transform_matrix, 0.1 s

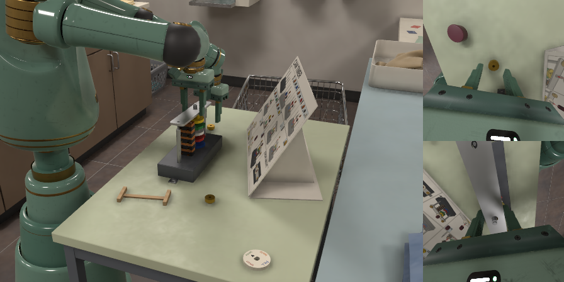R 418 -71 158, 0 -1 -100, -84 55 0, 42. L 514 119 47, 0 0 -100, 69 -72 0, 46. Base. Camera 189 -1278 662, 20 87 -44, 97 -23 0
right matrix: -0.549 -0.836 0.000 0.418 -0.836 0.549 -0.006 -0.071 0.005 -0.003 -1.000 0.158; gripper: 0.042
left matrix: 0.721 0.693 -0.001 0.514 0.693 -0.721 0.005 0.119 0.003 -0.004 -1.000 0.047; gripper: 0.046
base: 0.000 0.000 0.000

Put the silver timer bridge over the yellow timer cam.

right matrix: -0.549 -0.836 0.000 0.419 -0.836 0.549 -0.005 -0.071 0.004 -0.003 -1.000 0.158; gripper: 0.025
